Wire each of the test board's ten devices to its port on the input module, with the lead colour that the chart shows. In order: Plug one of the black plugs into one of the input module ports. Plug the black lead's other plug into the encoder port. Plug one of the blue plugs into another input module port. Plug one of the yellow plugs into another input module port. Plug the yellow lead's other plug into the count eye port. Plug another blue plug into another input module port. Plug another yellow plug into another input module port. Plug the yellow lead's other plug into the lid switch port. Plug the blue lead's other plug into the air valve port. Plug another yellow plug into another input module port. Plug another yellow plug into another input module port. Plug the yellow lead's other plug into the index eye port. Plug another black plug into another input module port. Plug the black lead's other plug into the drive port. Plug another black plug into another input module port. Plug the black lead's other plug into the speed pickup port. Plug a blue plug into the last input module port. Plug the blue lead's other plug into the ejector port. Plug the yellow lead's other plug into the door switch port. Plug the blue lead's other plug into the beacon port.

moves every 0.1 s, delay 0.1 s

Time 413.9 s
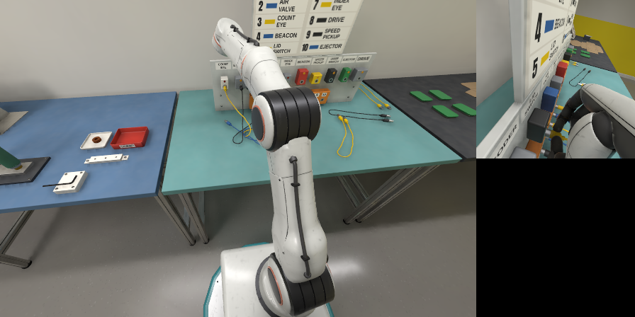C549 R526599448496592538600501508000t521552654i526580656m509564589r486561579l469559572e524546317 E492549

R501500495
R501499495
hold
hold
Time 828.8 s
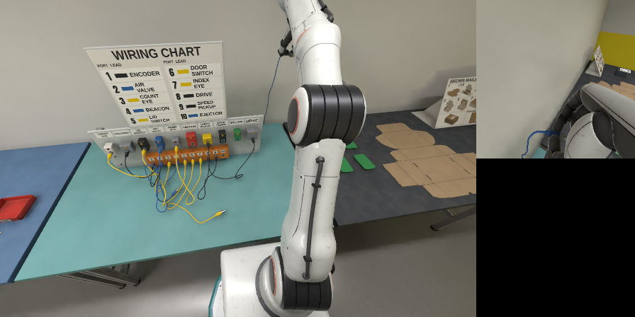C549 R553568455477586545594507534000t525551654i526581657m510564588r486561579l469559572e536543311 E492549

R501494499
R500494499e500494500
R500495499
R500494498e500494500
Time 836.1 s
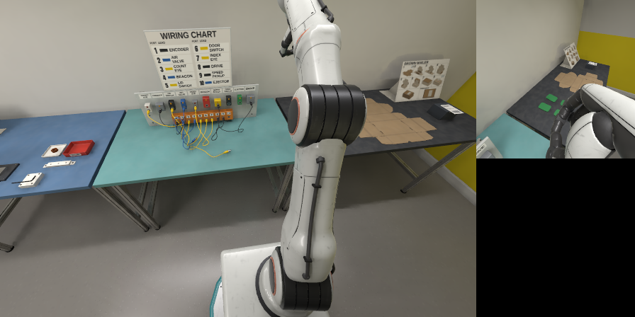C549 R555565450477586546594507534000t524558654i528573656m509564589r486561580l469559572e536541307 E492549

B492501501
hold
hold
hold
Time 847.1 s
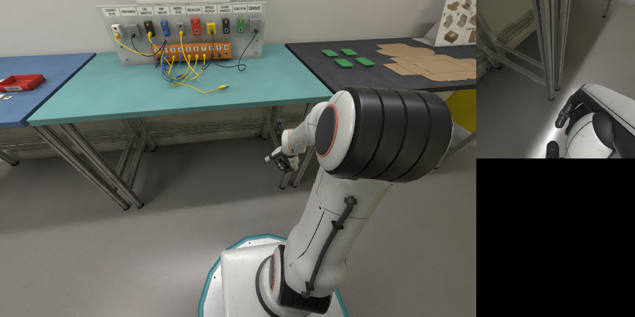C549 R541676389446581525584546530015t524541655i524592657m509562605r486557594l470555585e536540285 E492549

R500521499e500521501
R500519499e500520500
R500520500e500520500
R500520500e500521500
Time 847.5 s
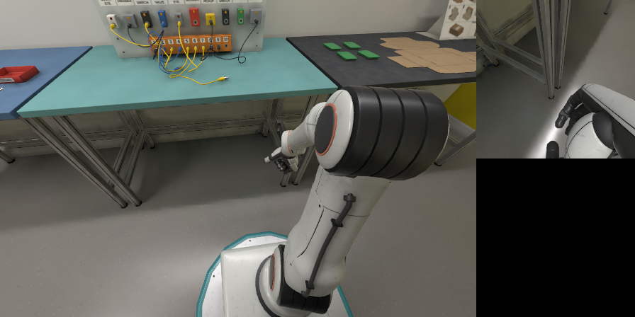C548 R539676397446581524583546531015t524541655i524592657m509562605r486557594l470555585e535539293 E492549

R500520499e500521500
R500518499e500520499
R500519500e500520500
R500519500e500520500
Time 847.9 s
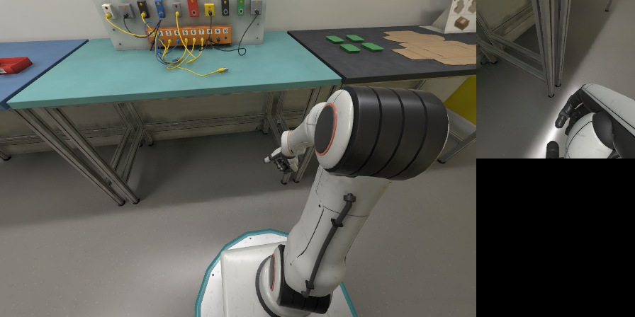C549 R544676394446581524583546532015t524541655i524592657m509562605r486557594l470555585e541539290 E492549

R500519500e500520500
R500520499e500520500
R500520500e500520500
R500518500e500520499
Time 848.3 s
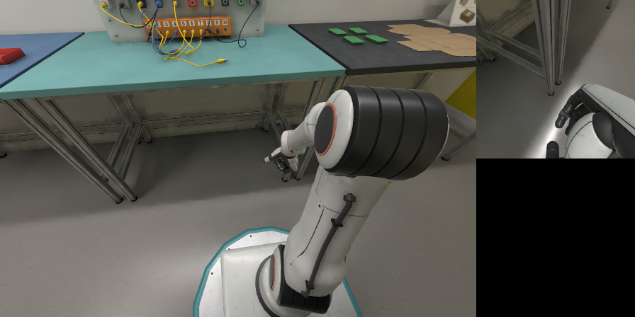C549 R543676392446581524583546531015t524541655i524592657m509562605r486557594l470555585e539539288 E492549

R500519500e500520499
R500517499e500520498
R500514499e499519495
R501507500
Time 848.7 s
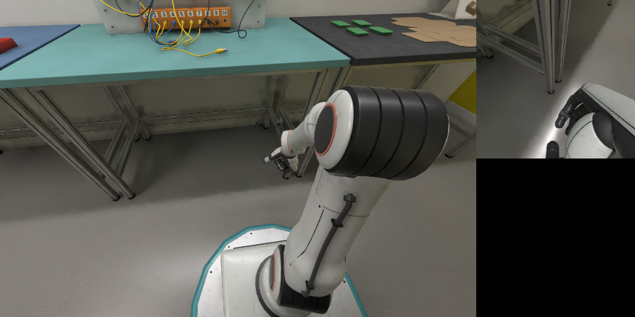C549 R542674390447581525584546530015t524541655i524592657m509562605r486557594l470555585e536536287 E492549

hold
R500500500
hold
hold
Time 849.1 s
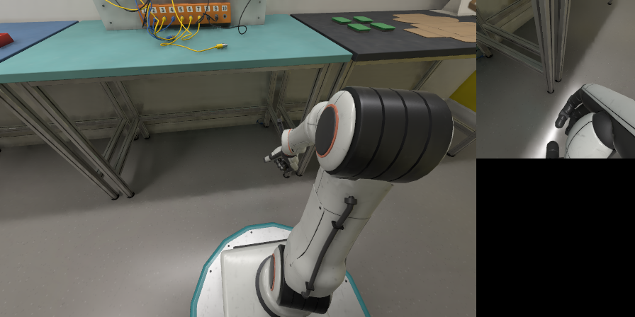C549 R541671392446581524583546531015t524541655i524592657m509562605r486557594l470555585e537534288 E492549

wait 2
R500500501
R499502503
R497505505501501501500
R495507508503501502500
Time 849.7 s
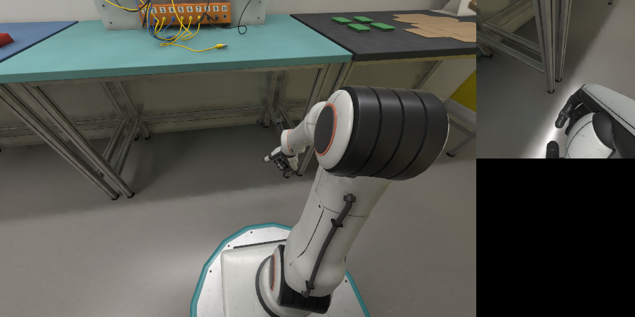C549 R540673393446580525583546531015t524541655i524592657m509562605r486557594l470555585e537535289 E492549

R494509510504501502500
R494511512504502502500
R494513514504503503500
R494515516505504503500
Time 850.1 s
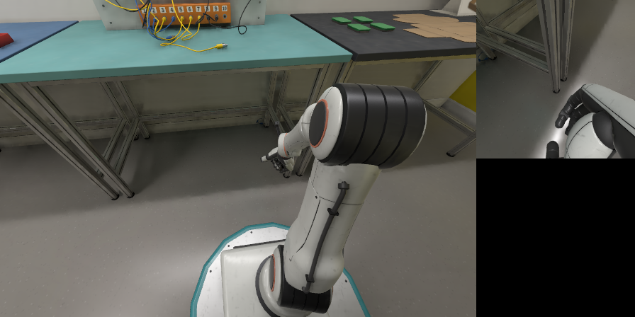C549 R537677399444577531582548531015t524541655i524592657m509562605r486557594l470555585e538537296 E492549

R494518517506505503500
R495520516506505502500
R497522516506505502500
R498523516507506502500
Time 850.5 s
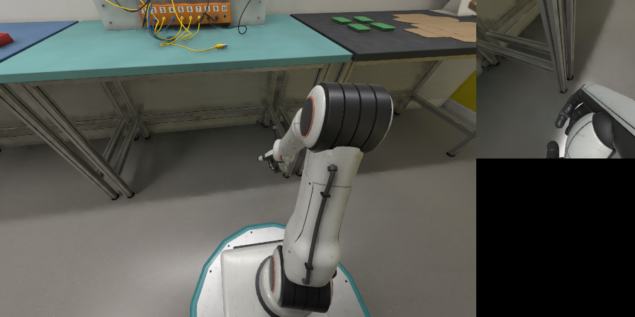C549 R534686407443572541582548530015t524541655i524592657m509562605r486557594l470555585e538542307 E492549

R500525515507508501500
R503528513507508500500
R506529511507509499500
R508530508507510498500
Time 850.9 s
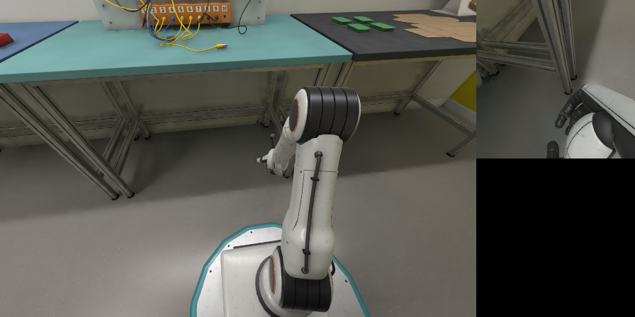C549 R535698415448567553585546525015t524541655i524592657m509562605r486557594l470555585e537551320 E492549

R510530506506510496500
R512529503506510495500
R514529501506510494500
R514528499506509493500
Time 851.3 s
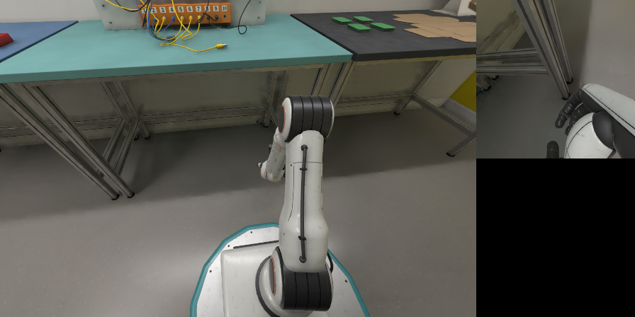C549 R541711417461564566591539517015t524541655i524592657m509562605r486557594l470555585e535562332 E492549

R514526496506509492500
R515524494505509492500
R515522493505508492500
R515521492505507491500
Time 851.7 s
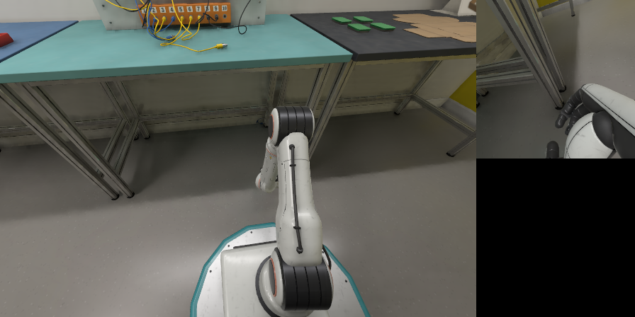C549 R549722416476563574596527509015t524541655i524592657m509562605r486557594l470555585e532575341 E492549

R514518490505507491500
R512515490505506492500
R511513490504505492500
R510512490503504492500
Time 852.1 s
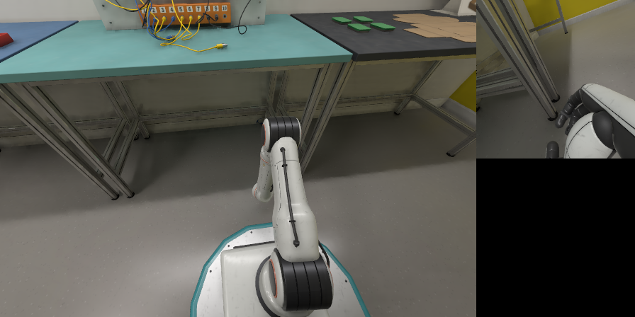C549 R555729412489560579599514503015t524541655i524592657m509562605r486557594l470555585e529586346 E492549

R508510490503504492500
R506508490503503493500
R505507492502502495500
R505505494502502496500
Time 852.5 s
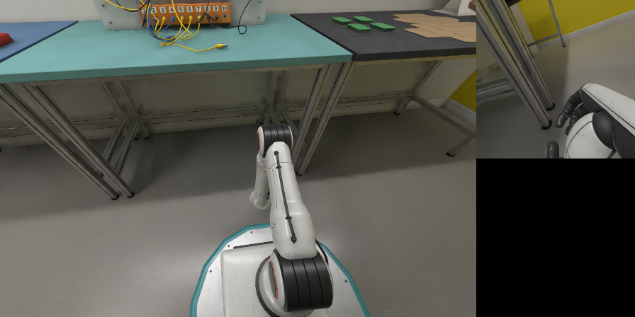C549 R559733408498558581600505500015t524541655i524592657m509562605r486557594l470555585e527593349 E492549

R503503495501501497500
R502502496501501498500
hold
hold
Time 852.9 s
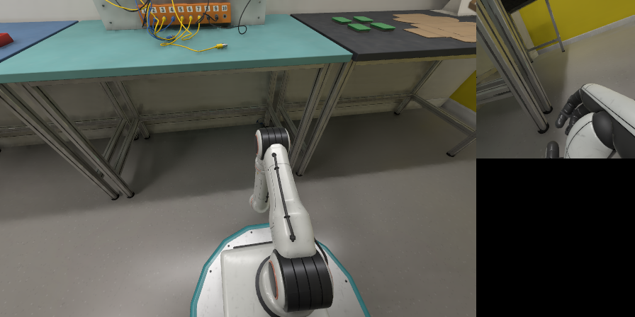C549 R560734407501557582600501498015t524541655i524592657m509562605r486557594l470555585e526598350 E492549

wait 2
Rt500497504i499504505
Rt500484516i497521518
Rt500464522i495541521
Rt499452515i499547511
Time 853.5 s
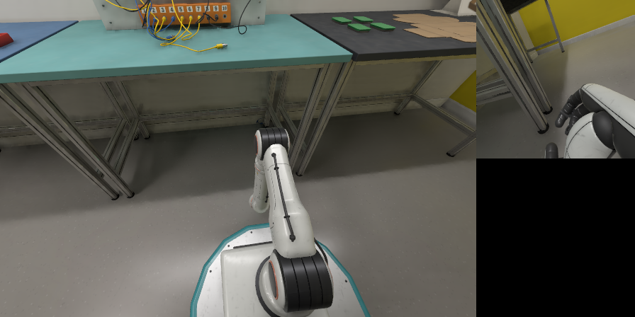C549 R560734407501557582600501498032t524531666i522607671m509562605r486557594l470555585e526598350 E492549

Rt499462504
Rt498480498i502514498
Rt498492498
hold
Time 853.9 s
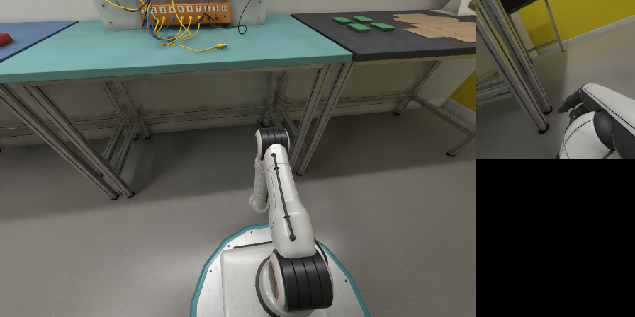C549 R560734407501557582600501498098t523486676i522648676m509562605r486557594l470555585e526598350 E492549

R500500500t499506501i500498501
R500502505501501502500t500512501i500494501
R500505510502503505500t500512501i500489501
R499508517504506508500t500512500i500489501
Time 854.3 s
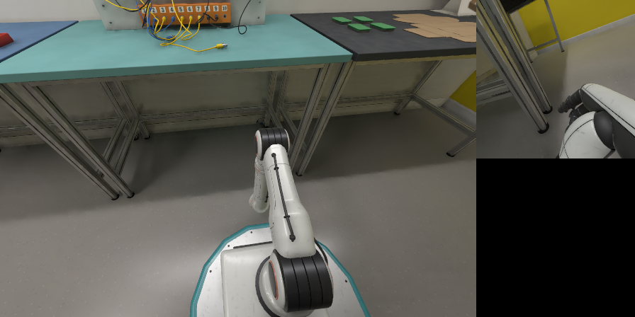C549 R560735407501556583600502497091t521491677i522645677m509562605r486557594l470555585e526598350 E492549

R499510522505507510500t500512500i500488500
R499510524505507511500t500512500i500488500
R498511524505507511500t500513500i500488500
R498512525505507511500t500512500i500488500
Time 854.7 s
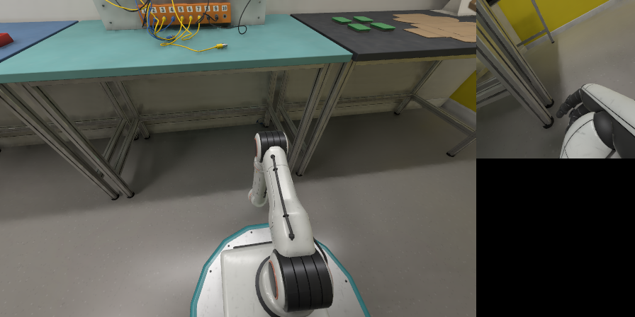C549 R560740418502549587597519487064t522508677i522626678m509562605r486557594l470555585e525604351 E492549

R498513524504507511500t500510500i500488500
R498512524504507511500t500510500i500488500
R498511524504507511500t500509500i500488500
R499508520504506509500t500509500i500488500
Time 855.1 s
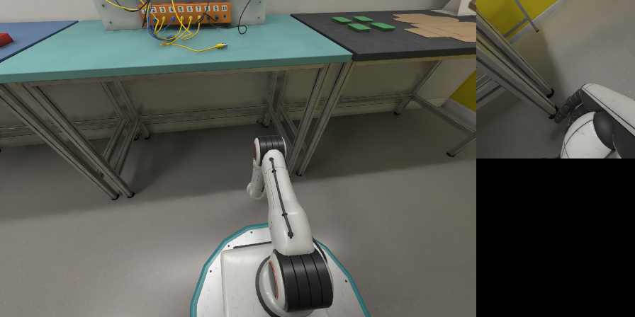C549 R559745428504543590592534479046t522520677i522613678m509562605r486557594l470555585e525608352 E492549

R499505513502504506500t500509500i500488500
R499502506t500509500i500488500
R499500501500500501500t500510500i500489500
R500499499t500511500i500495500
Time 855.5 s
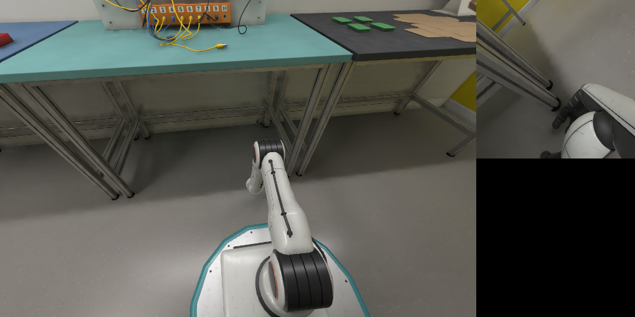C549 R558747435506540591586544475027t522532677i522598678m509562605r486557594l470555585e525612352 E492549

Rt499500500
Rt500505498i500492498m500500499r500500498l500501498
Rt500503500i500498500m500500501r499500500l500501500
Rt500507499i500495499m500500499r500500499l500500499
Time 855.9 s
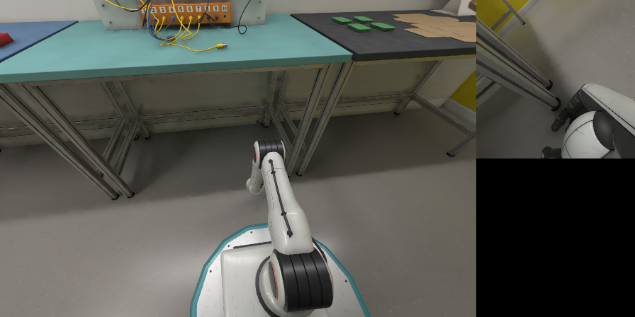C549 R558747435506540592586544475014t522540676i522588677m509561605r486557593l470556584e526612352 E492549

Rt501511498i501491498m500500496r500501496l500500497
Rt500499500i500501500m500500501r500500501l500499500 B501500500
Rt499497501i499505501r500500502 B506501500
Rt499495502 B514502500
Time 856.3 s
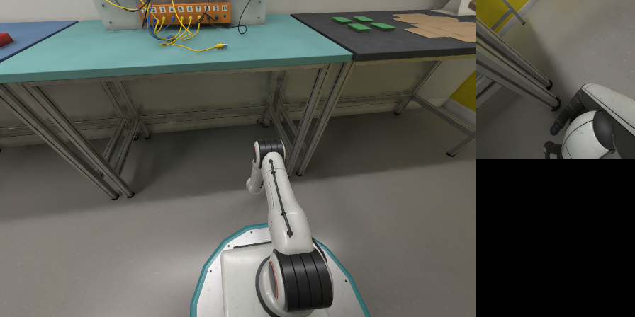C549 R558747435506540592586544475006t522546675i523585677m509561604r486557592l470555583e525612353 E492549

B523502500
B530503500
B537504500
B544505500
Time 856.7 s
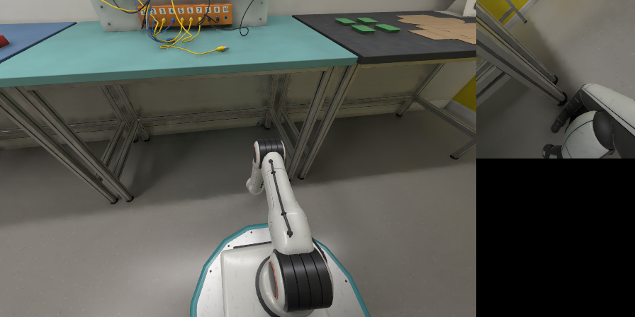C549 R559747439506540592586544476011t521543677i522590678m509562606r486557594l470555584e526611358 E492549

B550506500
B555506501
B559507501
B563507500
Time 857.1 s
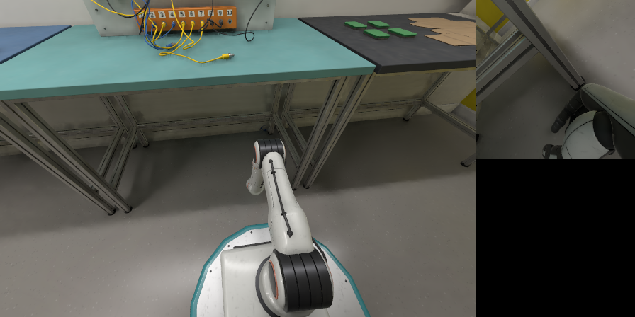C549 R559747441505540592586544476011t521543677i522590678m509562606r486557594l470555584e526612362 E492549

B567507500
B569507500
B569508500
B569508501
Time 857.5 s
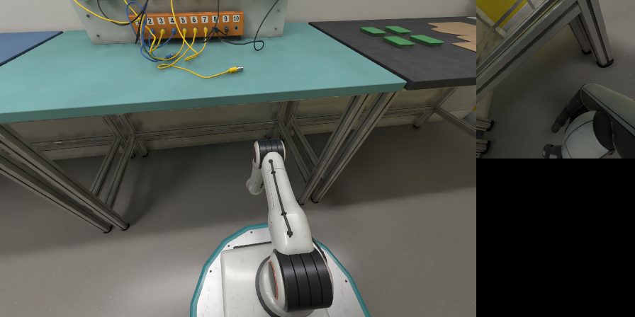C549 R557746440506540591586544475011t521543677i522590678m509562606r486557594l470555584e525610357 E492549

B569508501
B569508500
B566507500
B562507500
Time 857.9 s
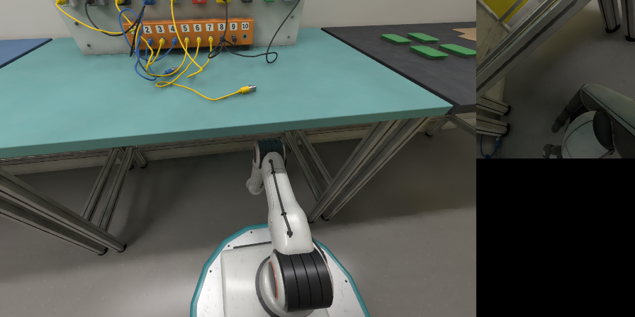C549 R559749440505540592586544476011t521543677i522590678m509562606r486557594l470555584e527613357 E492549

B557506500
B552506501
B548505501
B541505500
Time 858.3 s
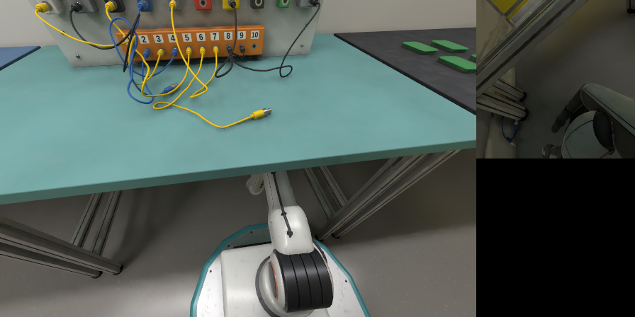C549 R556749441505540592587544476011t521543677i522590678m509562606r486557594l470555584e524613360 E492549

B535504500
B527503500
B520502500
B512501500
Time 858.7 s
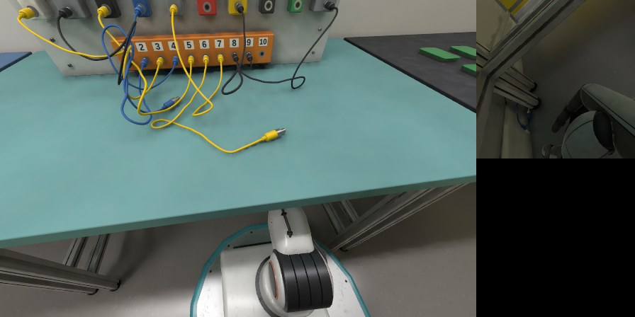C549 R553748437506540591586544475011t521543677i522590678m509562606r486557594l470555584e520612354 E492549

hold
hold
R501499500t500502500
R505500502501501503500i499500500
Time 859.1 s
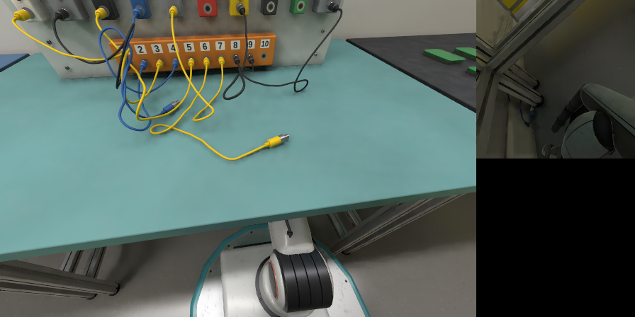C548 R560745437505540592586544476011t521543677i522590678m509562606r486557594l470555584e528610355 E492549

R509500504502502506500t501507498i501495499m499500498r500500498l501501499
R514500507504503508500t500501500i500499500m499500499r499500500l501501500
R518500508505504510500t500504499i500498499r500500499
R520501508505505512500t501508498i501493498m500500496r500501497l500500498
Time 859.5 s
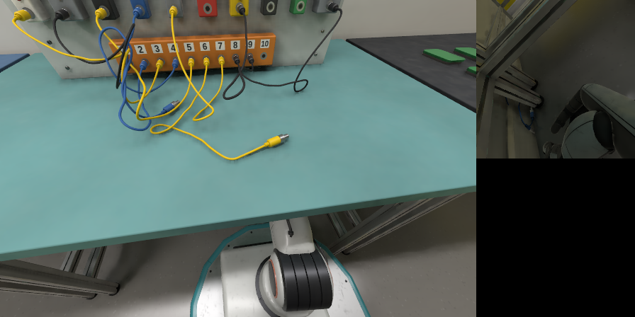C548 R565746440506536593581553474006t522547676i522587677m509562605r486557593l470556584e534610355 E492549

R519500508504504512500t500499501i500500501m500500501r500500501l500500501
R519500509504504512500t500501500i500501500m500500501r500500501l500500501
R519500510505504511500t500504499i500496499m500500498r500500498l500500498
R519500510505504511500t499497500i499501500m500500501r500500501l500500501
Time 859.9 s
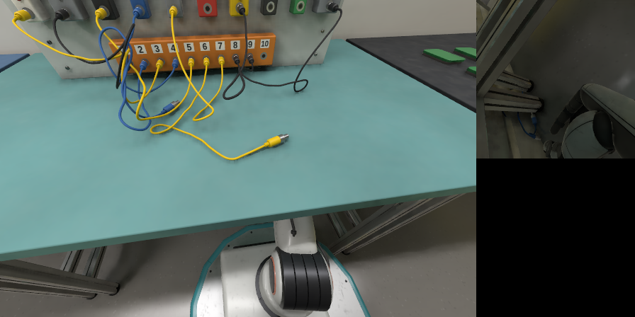C548 R572746444506531595569567474003t522549676i523586678m509561605r486557593l470556584e540609355 E492549

R519501510504504511500
R519500510504504512500i499505502l501500502
R518500510504504511500t500497501
R515502515503503508500
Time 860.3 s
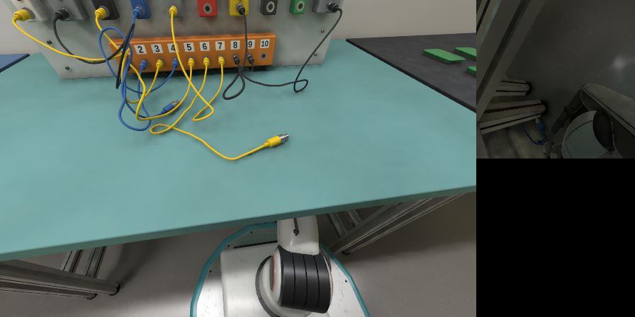C548 R581746449509524597552581475007t521547676i522587678m509561605r486557594l470556585e549611354 E492549

R510505519502501506500
R506504517
R503501512500500501500
R501499506
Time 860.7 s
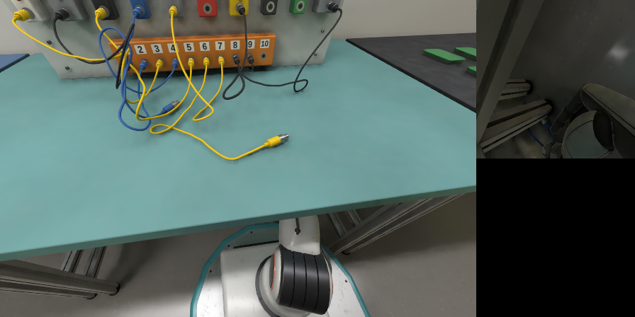C548 R585748457509522597546586477008t521545677i522588678m509561606r486557594l470556585e552616354 E492549

R500499502
hold
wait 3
R500498500
R500498501
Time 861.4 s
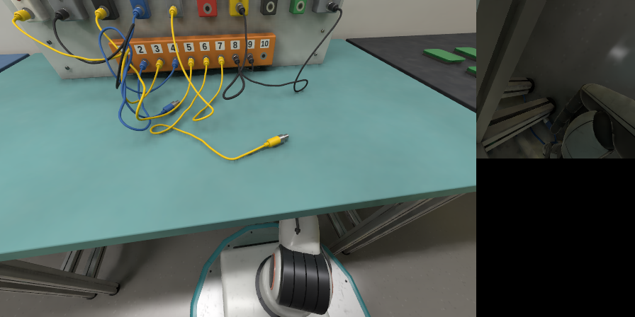C548 R586748458509522597546586476008t521545677i522588678m509561606r486557594l470556585e552616354 E492549

hold
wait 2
R500499500
R501499502
R501500504
